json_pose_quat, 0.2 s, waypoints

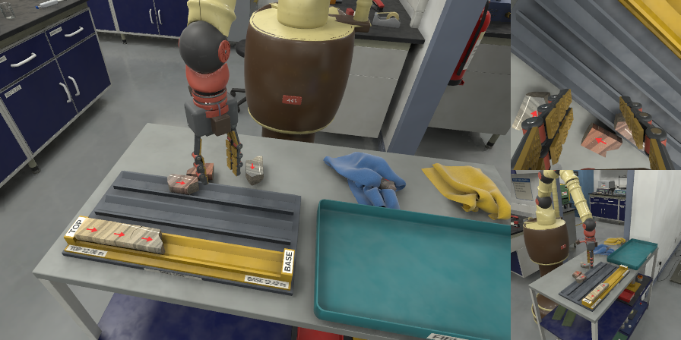R 599 -144 106, -1 3 -100, 66 -75 -3, 63. Base. Camera 1110 5 583, -74 -9 -67, -15 99 3
{"arm": {"position": [0.599, -0.144, 0.106], "rotation": [0.018, -0.936, -0.351, 0.000], "gripper": 0.063}, "base": [0.000, 0.000, 0.000]}

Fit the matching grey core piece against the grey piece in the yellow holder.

{"arm": {"position": [0.555, -0.115, 0.102], "rotation": [0.012, -0.969, -0.247, 0.000]}}
